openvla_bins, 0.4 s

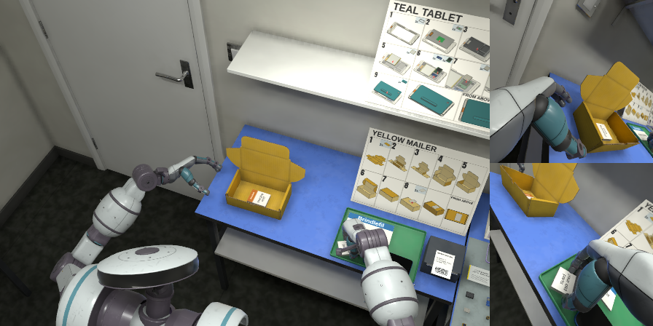R 371 290 1845, 6 61 79, -8 -79 61, 50, tips 21 21 153, 29 91 155, 6 92 154. L -129 61 2009, 88 47 11, -34 76 -56, 100, tips 21 2 153, 30 -118 155, 6 -118 154. Base. Camera 2487, -6 -61 -79

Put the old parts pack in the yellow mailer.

122 114 118 128 128 128 74 128 130 127 128 126 127 128 127 128 128 128 128 128 128 128 212 128 128 128 128 128 128 128 128 128 128 128 128
